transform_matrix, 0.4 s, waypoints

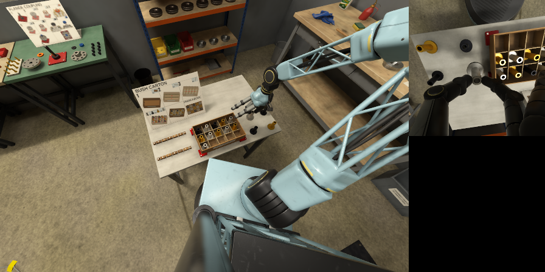R 562 28 178, -2 5 -100, -40 91 6, 18, tips 0 -22 175, 30 126 156, 0 19 177, -30 128 154. Base. Head 13 65. Camera 0 217 887, 42 9 -90, 22 -98 0
matrix: -0.914 -0.404 -0.018 0.562 -0.405 0.913 0.052 0.028 -0.005 0.055 -0.998 0.178; gripper: 0.018; thumb: 0.000 -0.022 0.175; index: 0.030 0.126 0.156; middle: 0.000 0.019 0.177; ring: -0.030 0.128 0.154
base: 0.000 0.000 0.000
head: 0.221 1.131

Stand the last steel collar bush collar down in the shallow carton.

matrix: -0.701 -0.712 -0.048 0.430 -0.714 0.699 0.046 0.126 0.001 0.066 -0.998 0.170; gripper: 0.003; thumb: 0.000 -0.005 0.168; middle: 0.000 -0.004 0.168
